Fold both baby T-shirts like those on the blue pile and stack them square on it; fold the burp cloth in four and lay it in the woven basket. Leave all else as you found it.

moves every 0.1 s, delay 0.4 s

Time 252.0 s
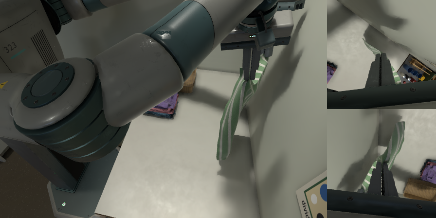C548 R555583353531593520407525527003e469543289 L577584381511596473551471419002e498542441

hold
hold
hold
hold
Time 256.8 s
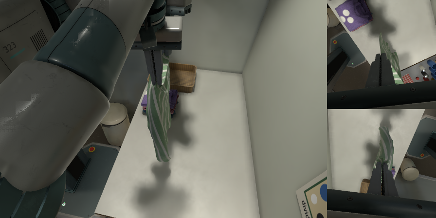C548 R490586352505598518400503509003e457543264 L496586387499600490586496449002e490536476

R456506508501498506500e498500497 L457504504501496507500
R458506507502498505500e497501496 L461503505501496506500
R462504505502498505500 L464503505501497506500
R465501504502498504500 L466503504501497505500
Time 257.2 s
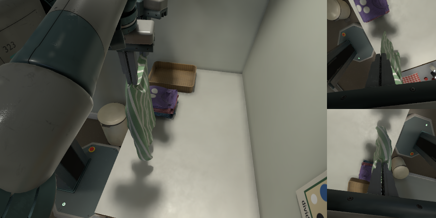C548 R473587354498598519400496506003e455543262 L478588390493599493589503455002e488533478

R468501504501498504500 L470503504501498505500
R471502504501498503500 L472502505501498504500
R475503504501499503500 L476502504501498504500e499498501
R478502503501499503500 L478501503500498503500
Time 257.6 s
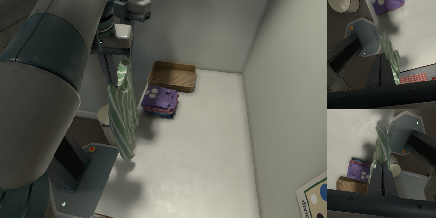C548 R458590356491598520400491503003e455542261 L464589391486599493591510460002e488532479

R482502503 L482501501500499503500
R485502502501499502500 L486501501
R491501501 L491501501
R495500500 L495500500500499501500
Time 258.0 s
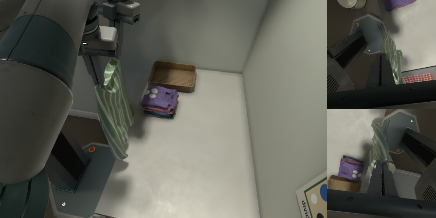C548 R449591358488597521401487501003e454542261 L455590393482598494591515462002e487532479

L498500500
hold
hold
L499499500
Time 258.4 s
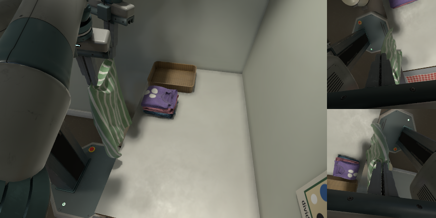C548 R444591358486596522401485500003e455543261 L451591393480598494591517463002e487531478

hold
R500500500 L500499499
hold
hold
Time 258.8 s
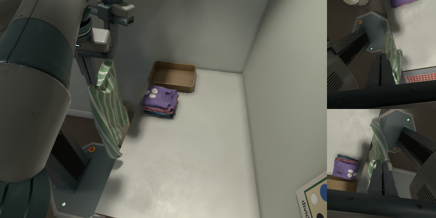C548 R444591358485596522401485500003e455543261 L451591393479598494591517463002e487531479

hold
hold
hold
hold
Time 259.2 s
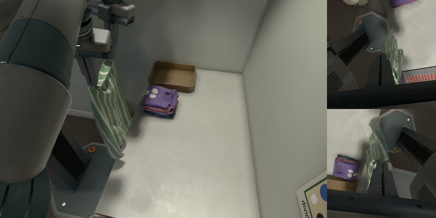C548 R444591358485596522401485500003e455543261 L451591393479598494591517463002e487531479

hold
hold
hold
hold
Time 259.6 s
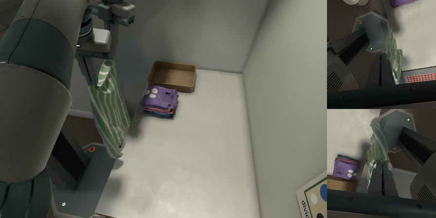C548 R444592358485596522401485500003e455543261 L451591393479598494591517463002e487531479

hold
hold
hold
hold
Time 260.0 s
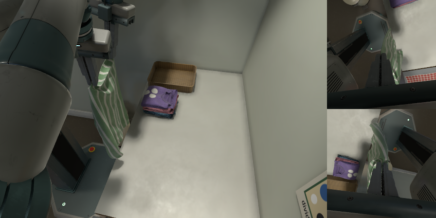C548 R444592358485596522401485500003e455543261 L451591393479598494591517463002e487531479

hold
hold
hold
hold
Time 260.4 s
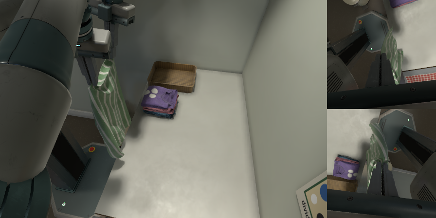C548 R444592358485596522401485500003e455543261 L451591393479598494591517463002e487531479

hold
hold
hold
hold
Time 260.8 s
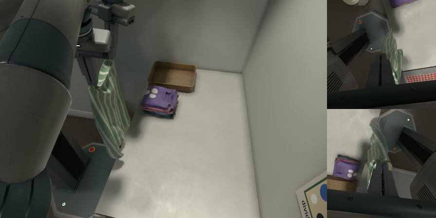C548 R444592358485596522401485500003e455543261 L451591393479598494591517463002e487531479

R497502501 L497503501
R496505502 L496506501
R496510501 L496511501
R498514500 L498513500
R502517499 L502516500
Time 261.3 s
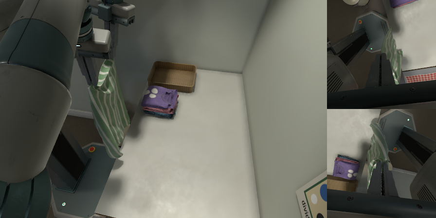C548 R444592358485596522401485500003e455543261 L451591393479598494591517463002e487531479

R508517498 L508517499500500499500
R517517496500500499500 L517518497
R526517495499500498500e500515495 L526519494500500498500
R531519494499500498500e500517495 L532519492500500498500
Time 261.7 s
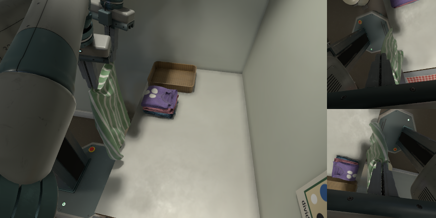C548 R444596359485596522401485500003e455545261 L450595393479598494591517463002e488533478

R534520493499501498500e500517496 L534519491500500497500
R537523491500501497500e499520496 L537521492
R540524490e498520494 L539523492499500497500
R539525490499500497500 L540525493499499497500
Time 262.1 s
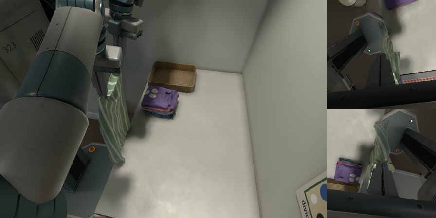C548 R451602357486597522401486500003e456551260 L458602392480598494592516463002e490539478

R538524490499500497500 L540525494499499497500e504518498
R537524492499500496500 L540526494499500496500e504516496
R537525492 L539526493499500496500e505517493
R537526492499501496500 L538527492499500496500e505517493
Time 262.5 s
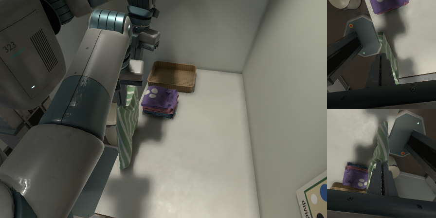C548 R465611354488597522401488501003e455558258 L472610389482598493592514463002e492546477

R537527491499501496500 L538527492499499496500
R537529491499500496500 L538528493499499496500
R537530491499500496500 L537529493499500496500
R538530492499501496500 L537530492500500496500
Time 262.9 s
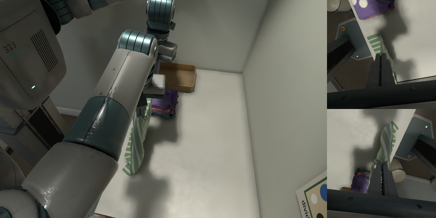C548 R479620351491597521400491501003e456564258 L486620386486599493592511463002e493552477

R538531493 L537530491500499496500
R537532493500502497500 L538530491499498496500
R536533493500503497500 L538531491499497496500e505517484
R536533494499504496500 L537532491499496496500
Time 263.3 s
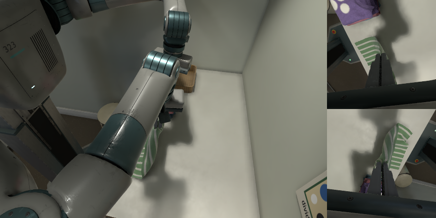C548 R493631348495598520400495501003e457570259 L501631384489599492593507463002e495558474

R536533494499505497500 L535532490500496497500
R536533494499505497500 L535533491499496497500
R536533493499505497500 L535535493499495497500
R536533494500504496500 L535535494499495496500
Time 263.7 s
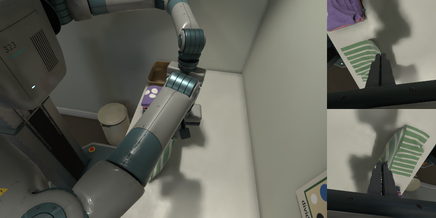C548 R507643345498598520400497504003e458577262 L515643381493599491594504465002e497565469

R535534494500504496500 L534535494499494496500
R533535494500504496500 L531535493499494496500e502520478
R531537494499504496500 L530535492499494496500
R529537496499504496500 L528534492499494496500
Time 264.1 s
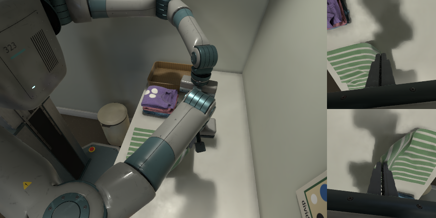C548 R520656343502598518400500510003e461583267 L528656378496599491596501471002e498573463

R527536497499504496500 L527534493499494496500
R525535498500504497500 L523534494499494496500
R522534497500503497500 L519534495499494497500
R517531497500503497500 L515531496499494497500
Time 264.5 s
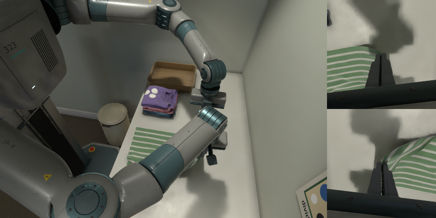C548 R533670340506598518401504514003e463590274 L540669375500599490597498477002e499580456

R512526497 L512528496499495498500
R507519498500502498500 L508521497499496498500
R503514499 L504514498499497499500
R501507500 L502506499500498499500
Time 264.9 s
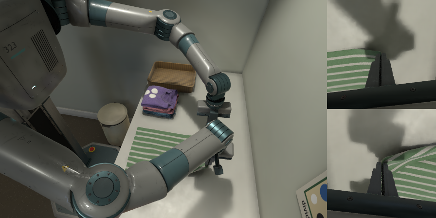C548 R542683339510598517402506518003e465597282 L548682374504599489599495484002e498588449

hold
R499499500 L499499500
hold
hold
